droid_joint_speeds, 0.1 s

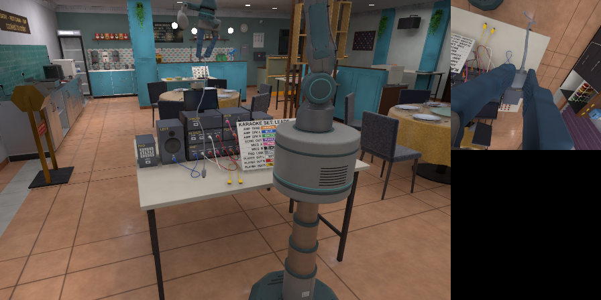R joints -71 3 98 -3 66 65, 203 462 1476, 12 19 -97, -14 97 17, 18. Torso joints 425. Base. Camera -1010 593 1511, 92 -18 -36, -19 -98 -1

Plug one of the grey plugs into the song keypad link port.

[-0.21, 0.03, -0.02, -0.15, -0.04, 0.25, 1.00, 0.000, 0.000, 0.000, 0.00]
